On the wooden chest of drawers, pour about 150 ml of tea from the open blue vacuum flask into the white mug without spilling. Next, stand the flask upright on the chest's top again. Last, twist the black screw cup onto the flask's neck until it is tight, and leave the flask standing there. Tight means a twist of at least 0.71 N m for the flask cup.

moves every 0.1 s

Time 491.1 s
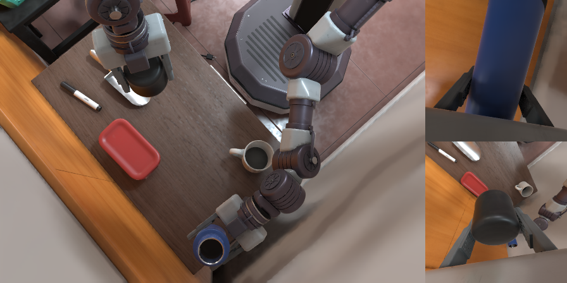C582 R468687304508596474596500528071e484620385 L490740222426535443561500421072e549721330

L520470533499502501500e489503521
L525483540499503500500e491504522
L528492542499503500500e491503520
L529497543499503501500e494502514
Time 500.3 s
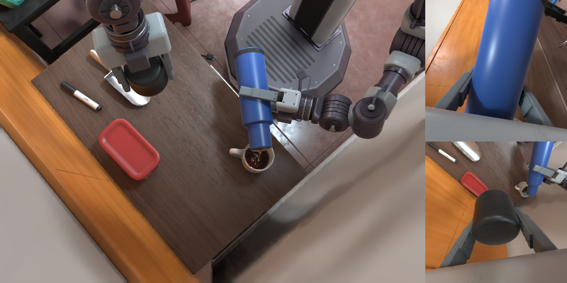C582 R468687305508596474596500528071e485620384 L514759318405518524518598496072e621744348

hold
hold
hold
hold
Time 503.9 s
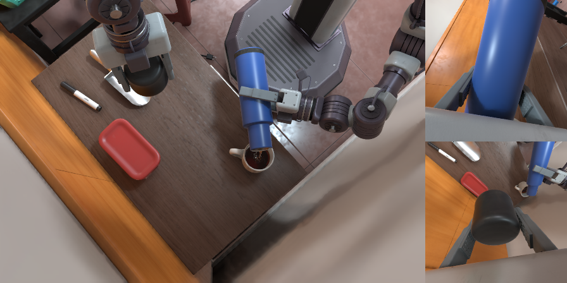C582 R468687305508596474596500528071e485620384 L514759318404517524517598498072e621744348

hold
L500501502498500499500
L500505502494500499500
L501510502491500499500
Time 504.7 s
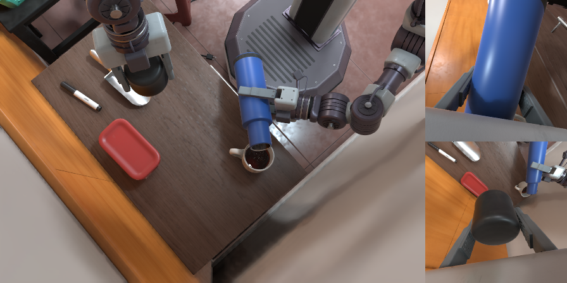C582 R468687305508596474596500528071e485620384 L514767318405525519520595476072e622744350

L501499498485500498500
L501495496484500498500
L501493496483500499500
L501491497483500499500
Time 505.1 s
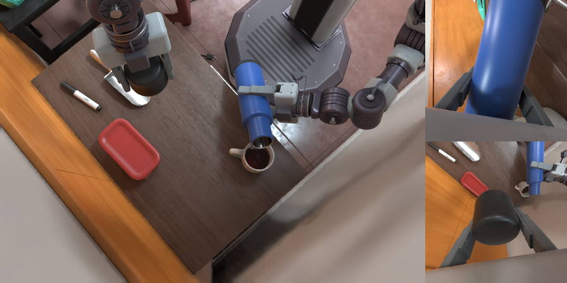C582 R468687305508596474596500528071e485620384 L514766316406531513522587456072e624744351

L501490498483500498500
L501489498484500498500
L501488498484500499500
L501488498483500499500
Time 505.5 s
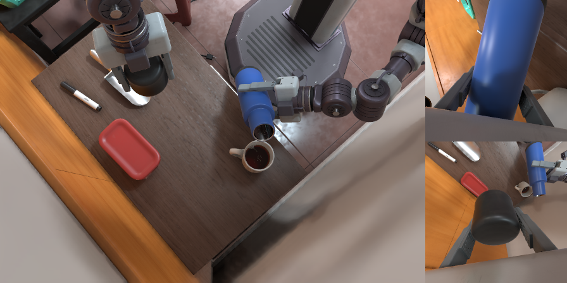C582 R468687305508596474596500528071e485620384 L515762314407536503525570433072e627743353

L500488497483500499500
L498489498484500499500
L496489500483501499500
L490490504483503499500
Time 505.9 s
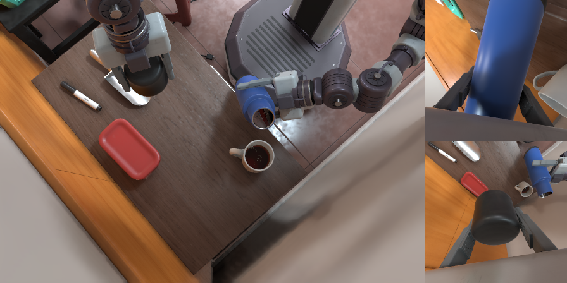C582 R468687305508596474596500528071e485620384 L514758313408538494525549417072e627744355

L483492509484504500500
L474493515485506501500
L468495520486508501500e471508504
L464496523486509500500
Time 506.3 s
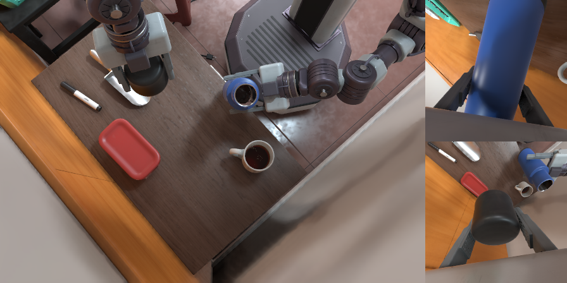C582 R468687305508596474596500528071e485620384 L505756317407536493519529406072e619746358

L463496523486509500500
L465497523487509501500
L467500523487509501500
L475508518490507500500
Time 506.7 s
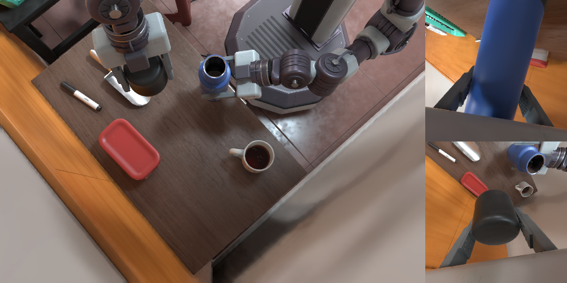C582 R468687305508596474596500528071e485620384 L487756327406534498504507400072e607748359

L482514513493505500500
L492514507
L499510502499501500500
L502505501
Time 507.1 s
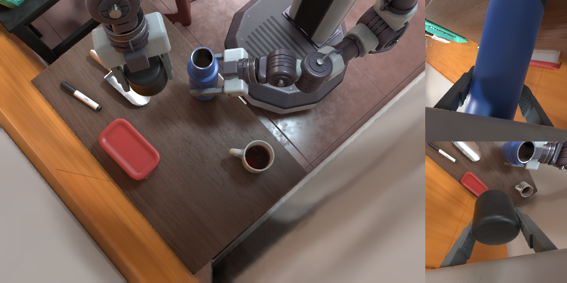C582 R468687305508596474596500528071e485620384 L482762330406534501499500400072e603749361

hold
hold
hold
hold
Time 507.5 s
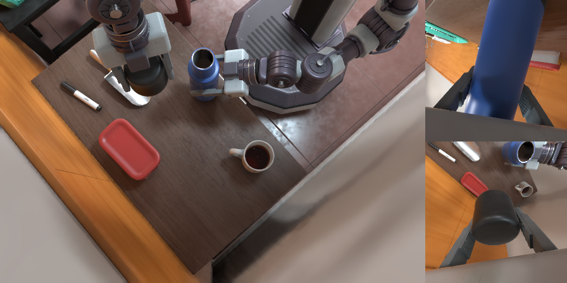C582 R468687305508596474596500528071e485620384 L482763330406534501499500400072e603749361

hold
hold
hold
hold
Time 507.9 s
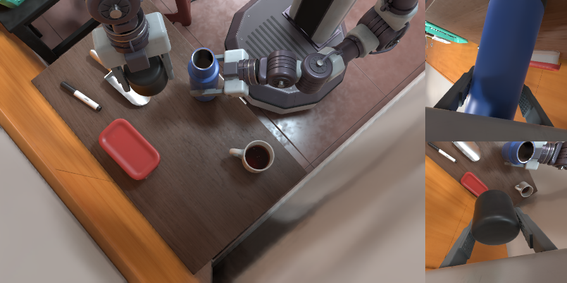C582 R468687305508596474596500528071e485620384 L482763330406534501499500400072e603749361

hold
hold
hold
hold
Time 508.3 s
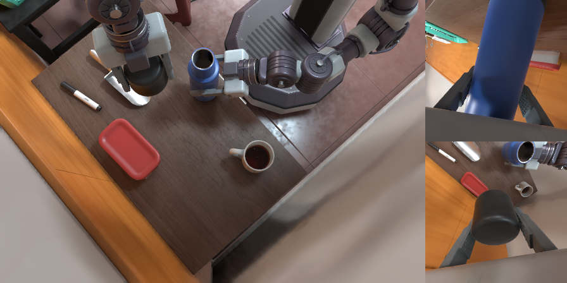C582 R468687305508596474596500528071e485620384 L482763330406534501499500400072e603749361

L501500501
L501502501
L500503501
L500503502
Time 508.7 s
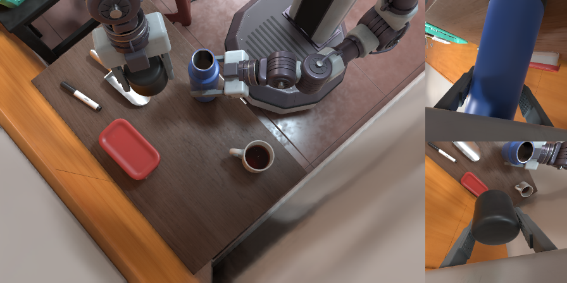C582 R468687305508596474596500528071e485620384 L482764330406534501499500400072e603749361

L500503502
L501503502
L501502501
L501498501
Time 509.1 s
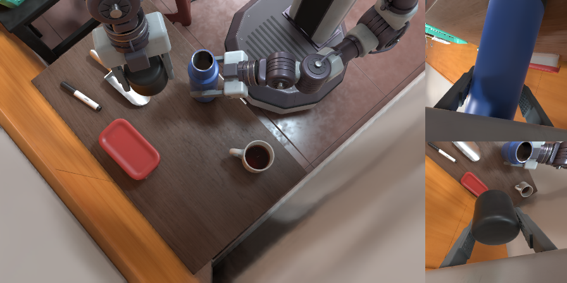C582 R468687305508596474596500528071e485620384 L482765330406534501499500400072e603749361

hold
hold
hold
hold
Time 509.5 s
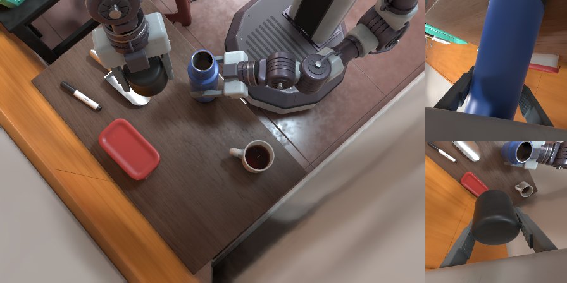C582 R468687305508596474596500528071e485620384 L482765330406535501499500400072e603749361

hold
R504503505
R508509507
R514518512
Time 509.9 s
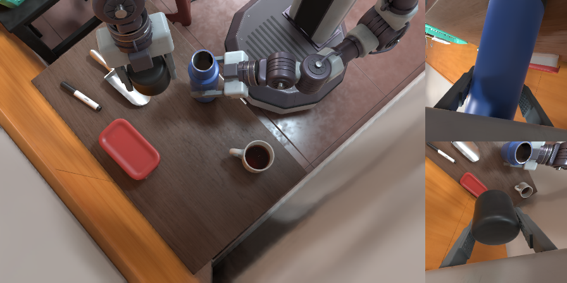C582 R470689305508596474596500528071e482620386 L482765330406534501499500400072e603749361

R520525517
R525530520
R529534521
R529535520
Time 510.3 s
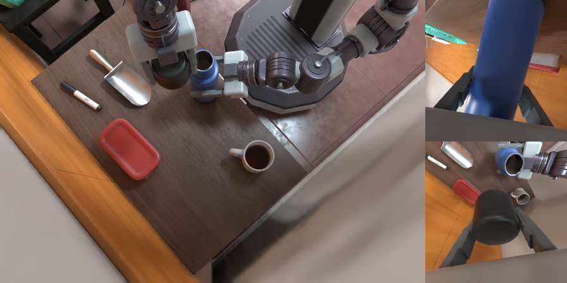C582 R480702313507596473596500528071e471625393 L482765330406534501499500400072e603749361

R529535520
R525529517e490515503 L501498501
R520523514e494511501
R514515511
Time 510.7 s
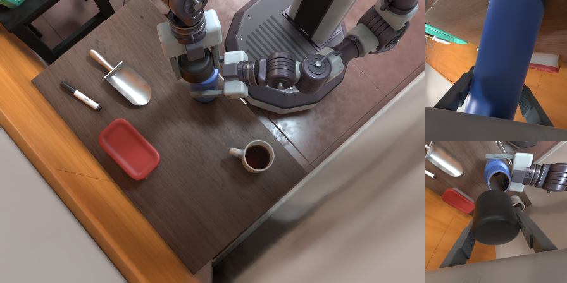C582 R490715319508596474596500528071e466632395 L482765330406534501499500400072e603749361

R509509507
R504503504
hold
hold
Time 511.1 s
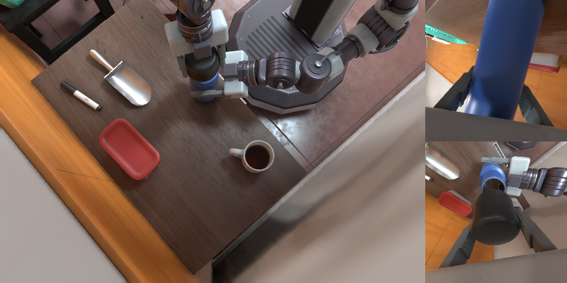C582 R492718321508596474596500528071e465634395 L482765330406534501499500400072e603749361

hold
hold
R500498501
R500498500
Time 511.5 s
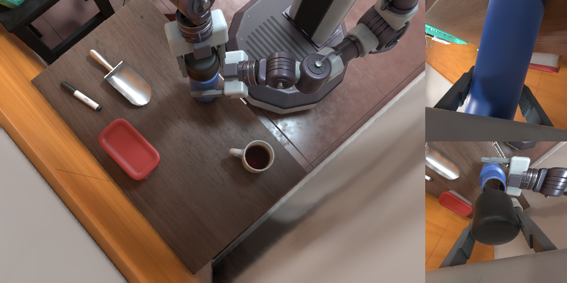C582 R492718321508596474596500528071e465634395 L482765330406534501499500400072e603749361

hold
hold
hold
R501500505
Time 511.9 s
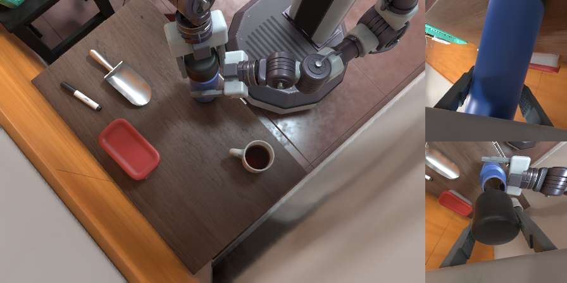C582 R492718320508596474596500528071e465633395 L482765330406534501499500400072e603749361

R501502508
R501504513
R501506517
R501509514
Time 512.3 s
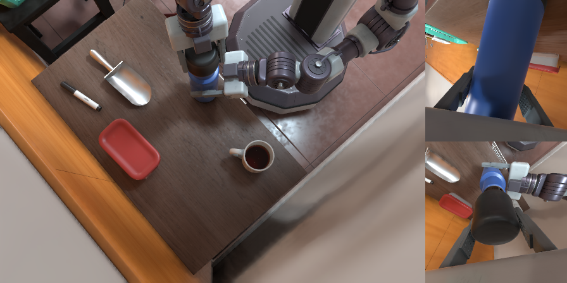C582 R492720325508596474596500528071e463635398 L482765330406534501499500400072e603749361

R500511508
R500508504
R501505502
hold
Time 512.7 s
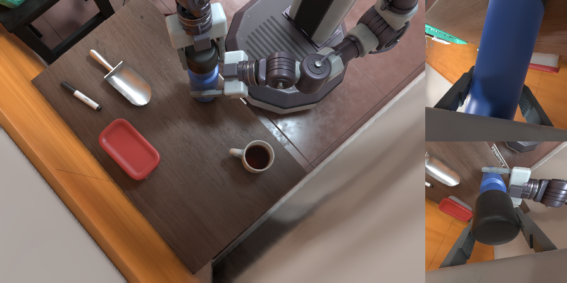C582 R492724327508596474596500528071e461637398 L482765330406534501499500400072e603749361

hold
hold
R501499501
R501500500
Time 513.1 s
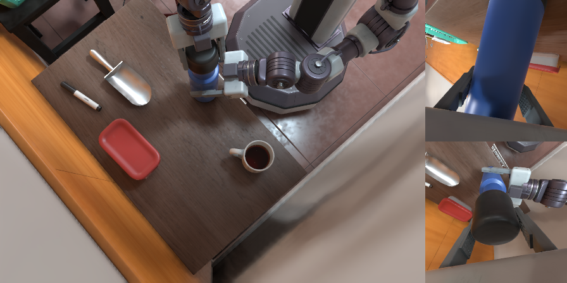C582 R492724327508596474596500528071e461637398 L482765330406534501499500400072e603749361

R501502501
R501504501
R501505501
R501505501
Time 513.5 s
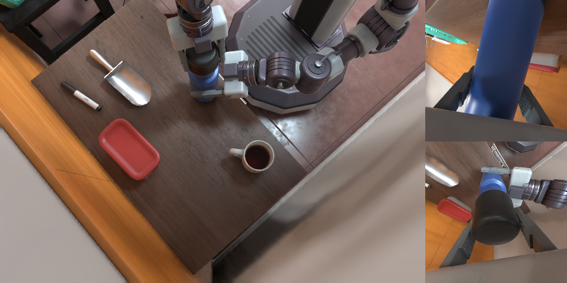C582 R492726327508596474596500528071e461639397 L482765330406534501499500400072e603749361

R501504502
R501504502
R501505501
R501505501
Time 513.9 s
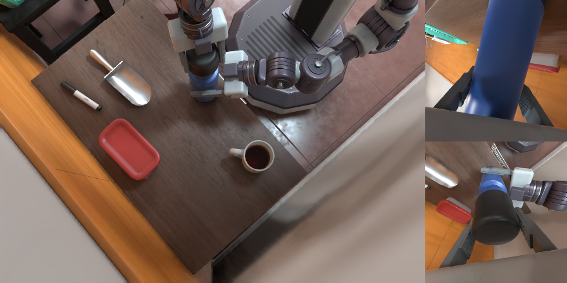C582 R492728327508596474596500528071e461640397 L482765330406534501499500400072e603749361

R500505502
R500504502
R501504501
R501505501
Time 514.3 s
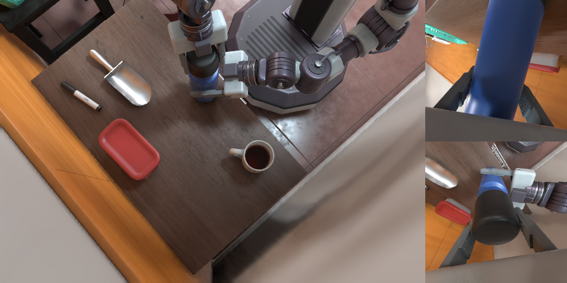C582 R492730327508596474596500528071e461642397 L482765330406534501499500400072e603749361

R501505502
R501504502
R500504501
R500505501
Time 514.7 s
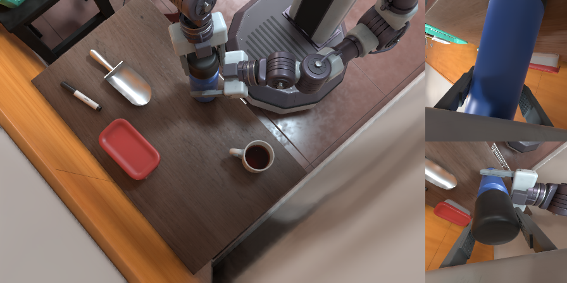C582 R492733327508596474596500528071e461644396 L482765330406534501499500400072e603749361

R501505501
R501504501e501502498
R501504502e501500499
R501505502
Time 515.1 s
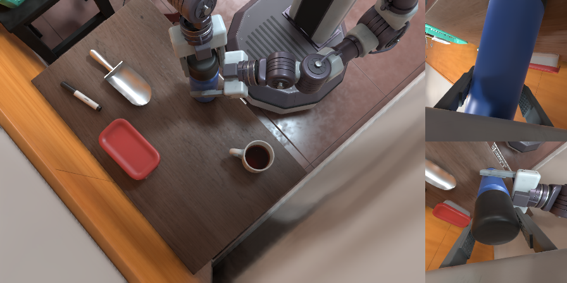C582 R492736327508596474596500528071e461645396 L482765330406534501499500400072e603749361

R501505502
R501504501
R501505501
R501505501
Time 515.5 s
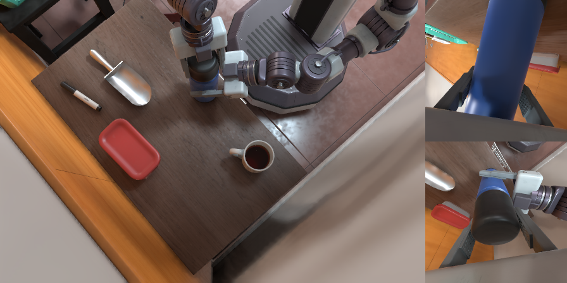C582 R492738327508596474596500528071e461647396 L482765330406534501499500400072e603749361

R501503502
R501499501 L501498501500500500500
hold
hold
